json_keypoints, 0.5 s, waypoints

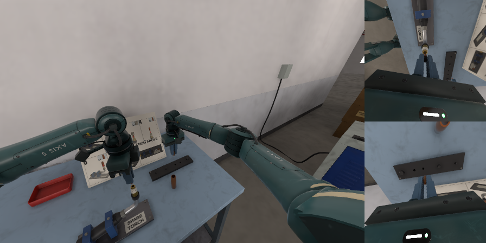R 601 -189 118, 0 0 -100, -20 98 0, 8. L 424 20 228, -1 -2 -100, 99 -17 -1, 8. Base. Camera 114 -35 573, 82 -34 -47, -39 -92 0
{"right": {"points": [600.9, -188.8, 238.1, 604.1, -202.6, 118.1, 598.6, -174.8, 118.1]}, "left": {"points": [425.5, 22.0, 347.5, 438.4, 17.5, 227.4, 410.3, 22.3, 227.6]}, "base": [0.0, 0.0, 0.000]}

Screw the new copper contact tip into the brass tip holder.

{"right": {"points": [556.6, -128.8, 313.8, 560.6, -138.2, 193.8, 552.0, -120.1, 193.8]}, "left": {"points": [456.1, 90.1, 362.7, 481.7, 81.7, 245.0, 458.3, 91.4, 242.0]}}
